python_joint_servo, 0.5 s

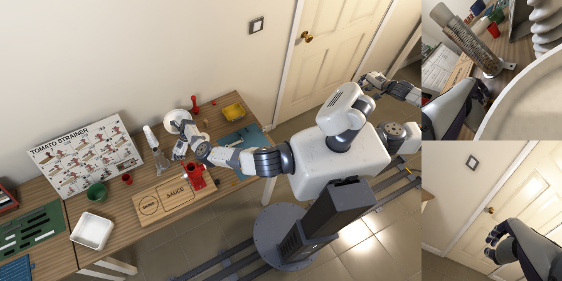R joints 80 101 -96 126 48 -21 40, 476 -398 1124, 37 8 -93, 91 19 38, 8, tips 15 35 125, 23 59 125, 6 59 125, -10 40 66, -22 39 60. L joints 39 39 -44 36 30 -88 131, 461 589 796, 0 0 -100, 72 -69 0, 24, tips 16 -20 106, 17 -74 107, 6 -44 74, -10 -40 66, -22 -39 59. Torso joints 839. Base. Camera -349 435 2270, 51 -2 -86, -17 -98 -7
right.servo_j([1.399, 1.764, -1.680, 2.194, 0.834, -0.366, 0.693])
right.gripper.move(0.008)
right.move_thumb(0.015, 0.035, 0.125)
right.move_index(0.023, 0.059, 0.125)
right.move_middle(0.006, 0.059, 0.125)
right.move_ring(-0.010, 0.040, 0.066)
right.move_little(-0.022, 0.039, 0.060)
left.servo_j([0.674, 0.680, -0.762, 0.625, 0.530, -1.534, 2.289])
left.gripper.move(0.024)
left.move_thumb(0.016, -0.020, 0.106)
left.move_index(0.017, -0.074, 0.107)
left.move_middle(0.006, -0.044, 0.074)
left.move_ring(-0.010, -0.040, 0.066)
left.move_little(-0.022, -0.039, 0.059)
torso.move(0.839)
base.move(0.000, 0.000, 0.000)

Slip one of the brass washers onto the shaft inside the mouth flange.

right.servo_j([1.400, 1.762, -1.680, 2.193, 0.833, -0.367, 0.694])
right.gripper.move(0.009)
right.move_thumb(0.016, 0.035, 0.125)
right.move_index(0.024, 0.059, 0.125)
right.move_little(-0.021, 0.039, 0.060)
left.servo_j([0.675, 0.677, -0.763, 0.619, 0.529, -1.529, 2.289])
left.gripper.move(0.008)
left.move_thumb(0.018, -0.031, 0.106)
left.move_index(0.018, -0.062, 0.108)
left.move_ring(-0.010, -0.040, 0.067)
left.move_little(-0.021, -0.039, 0.059)
